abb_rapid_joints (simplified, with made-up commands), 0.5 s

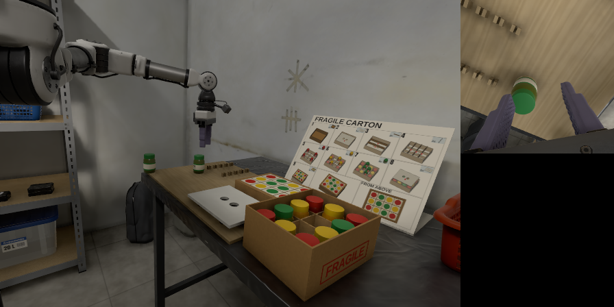R joints -70 104 97 95 77 81 25, 735 211 141, 0 -1 -100, -74 -67 0, 54. Torso joints 598. Base. Camera 300 -546 302, 58 79 -22, 81 -58 6
MoveAbsJ [-70.3,103.6,97.4,94.9,76.7,81.4,25.2], v10, fine, tool0;
g_MoveTo 54.4;
Set_torso [597.8];
Set_base [0.0,0.0,0.0];

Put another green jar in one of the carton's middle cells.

MoveAbsJ [-71.4,101.3,99.7,89.9,78.5,80.7,30.6], v150, fine, tool0;
